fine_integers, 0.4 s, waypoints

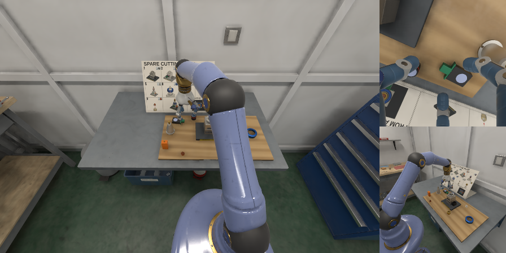R 589 140 101, -1 0 -100, 12 99 0, 64, tips 0 -43 147, 33 19 147, -33 19 147. Base. Camera 19 147 647, 66 -3 -75, -5 -100 0
58937,14035,10070,-1885,-31222,-1,6407,0,-4333,14674,3315,1934,14690,-3317,1935,14690,0,0,0

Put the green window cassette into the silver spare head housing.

61514,16379,6828,-2169,-31377,-3,4361,0,-2975,14438,1999,1112,14362,-2001,1116,14362,9,16,1
